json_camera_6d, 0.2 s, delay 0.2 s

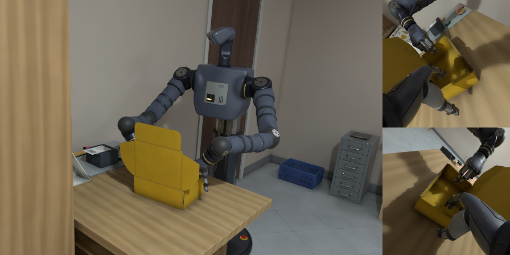R -197 191 1456, -7 96 26, 88 18 -43, 62, tips 15 8 124, 24 85 126, 6 85 125, -10 41 69, -22 39 59. L 13 235 1351, -7 96 26, 88 19 -43, 90, tips 15 6 125, 24 -99 126, 7 -99 125, -10 -40 70, -21 -39 59. Base. Camera 661, 7 -96 -27
{"right": {"position": [-0.197, 0.191, 1.456], "rotation": [0.462, -0.201, 0.864, 0.884, 0.183, -0.431], "gripper": 0.062, "thumb": [0.015, 0.008, 0.124], "index": [0.024, 0.085, 0.126], "middle": [0.006, 0.085, 0.125], "ring": [-0.010, 0.041, 0.069], "little": [-0.022, 0.039, 0.059]}, "left": {"position": [0.013, 0.235, 1.351], "rotation": [0.462, -0.202, 0.864, 0.884, 0.185, -0.429], "gripper": 0.090, "thumb": [0.015, 0.006, 0.125], "index": [0.024, -0.099, 0.126], "middle": [0.007, -0.099, 0.125], "ring": [-0.010, -0.040, 0.070], "little": [-0.021, -0.039, 0.059]}, "base": [0.000, 0.000, 0.000]}

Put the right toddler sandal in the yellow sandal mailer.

{"right": {"position": [-0.221, 0.122, 1.491], "rotation": [0.478, -0.142, 0.867, 0.872, 0.193, -0.450], "gripper": 0.062, "thumb": [0.015, 0.009, 0.124], "index": [0.023, 0.085, 0.126], "middle": [0.006, 0.085, 0.125], "ring": [-0.010, 0.041, 0.066], "little": [-0.021, 0.039, 0.058]}, "left": {"position": [0.044, 0.189, 1.323], "rotation": [0.332, -0.239, 0.913, 0.932, 0.233, -0.278], "gripper": 0.090, "thumb": [0.015, 0.006, 0.125], "index": [0.024, -0.099, 0.126], "middle": [0.007, -0.099, 0.125], "ring": [-0.010, -0.041, 0.067], "little": [-0.021, -0.039, 0.059]}, "base": [0.000, 0.000, 0.000]}
